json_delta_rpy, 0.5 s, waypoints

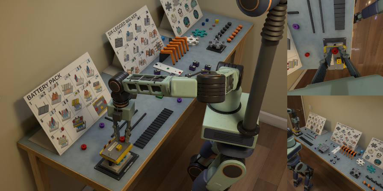R 414 251 114, 0 0 -100, -100 5 0, 29. Base. Camera 46 1272 1173, 21 -76 -61, -96 -27 1

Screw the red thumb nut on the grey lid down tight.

{"arm": {"position": {"x": -0.2, "y": 0.6, "z": 0.0}, "rotation": {"roll": 0.0, "pitch": 0.0, "yaw": -4.9}, "grip": 0.09}, "base": {"forward": -0.2, "left": -0.1, "turn_left": 0.0}}
